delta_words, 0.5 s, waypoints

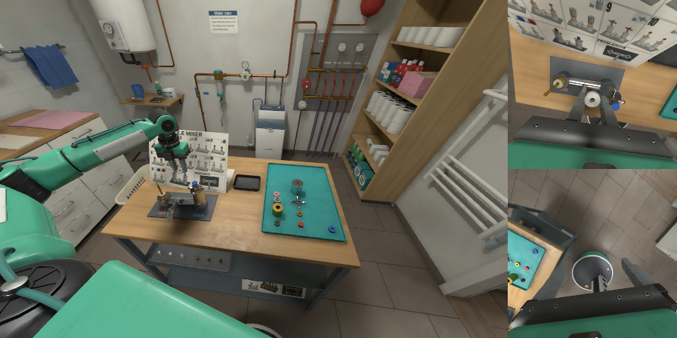R 522 339 113, 0 100 0, 57 0 -82, 110. L -305 455 531, 0 100 0, 100 0 -8, 29. Base. Camera 1481, 0 65 76, 100 0 0

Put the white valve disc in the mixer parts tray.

R right 0 L right 190 down 22 away 38 tipaway 0 close 6 B500500500
